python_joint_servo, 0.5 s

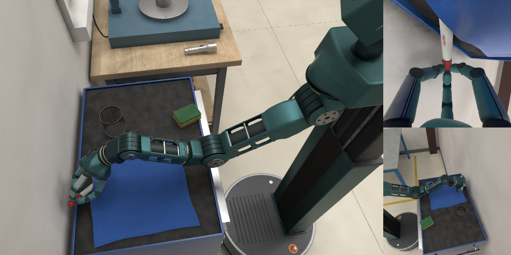R joints -1 52 68 -8 -62 -94, 802 81 83, 65 56 -52, -53 82 21, 8, tips 0 -14 152, 14 8 152, -6 4 149. Torso joints 629. Camera 508 458 927, -9 -56 -82, -99 15 0
arm.servo_j([-0.019, 0.899, 1.189, -0.132, -1.084, -1.639])
arm.gripper.move(0.008)
arm.move_thumb(0.000, -0.014, 0.152)
arm.move_index(0.014, 0.008, 0.152)
arm.move_middle(-0.006, 0.004, 0.149)
torso.move(0.629)

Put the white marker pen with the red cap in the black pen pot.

arm.servo_j([0.027, 0.793, 1.248, 0.137, -0.818, -1.582])
arm.gripper.move(0.000)
arm.move_thumb(0.000, -0.009, 0.150)
arm.move_index(0.006, 0.004, 0.148)
arm.move_middle(-0.006, 0.003, 0.148)
